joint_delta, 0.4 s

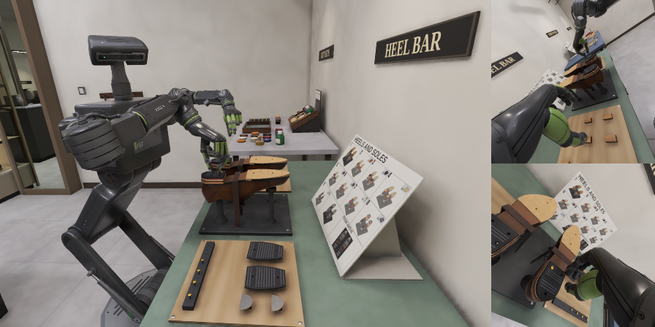R joints 94 38 -77 127 63 -99 67, 427 -109 1023, 5 -19 -98, 97 23 0, 12, tips 14 33 125, 24 60 126, 6 60 125, -10 41 66, -22 39 60. L joints 74 111 -69 126 143 -52 -57, 314 318 1032, 19 -29 -94, -51 79 -34, 67, tips 15 -6 124, 24 -88 126, 7 -87 126, -10 -41 66, -22 -39 59. Torso joints 380. Base. Camera 771 -802 1285, -31 89 -32, 95 32 -4

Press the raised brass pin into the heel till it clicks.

R484505490505480509502501t500500500i500500500m500500500r500500499l500500499 L500500501500499500501499t500499500i500500500m500500500r500500500l500500499 B500500500
